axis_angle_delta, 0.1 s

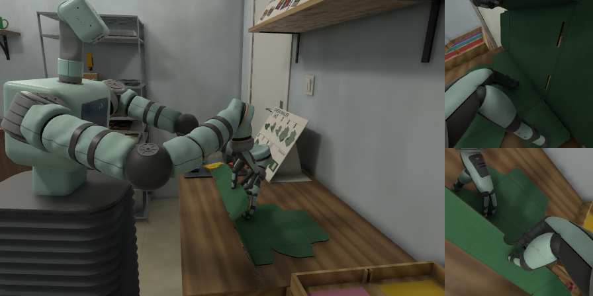R 530 -116 949, -47 -4 -88, 88 7 -47, 0, tips 12 32 103, 16 42 105, 4 44 105. L 558 17 816, -40 -11 -91, -16 99 -5, 81, tips 13 11 103, 18 -88 105, 3 -90 105. Camera 490 -896 1276, 0 96 -27, 100 1 2

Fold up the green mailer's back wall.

right position: 2.0 0.4 -0.1; rotation: -0.05 1.00 0.00 3.7; gripper: 0.0; thumb: 0.6 2.0 -0.9; index: 0.0 -1.3 -0.6; middle: 0.0 -0.5 -0.3
left position: -0.2 0.0 -0.6; rotation: 0.89 0.45 0.02 1.5; thumb: 0.0 0.0 0.0; index: 0.0 -0.2 0.0; middle: -0.5 -0.2 0.1
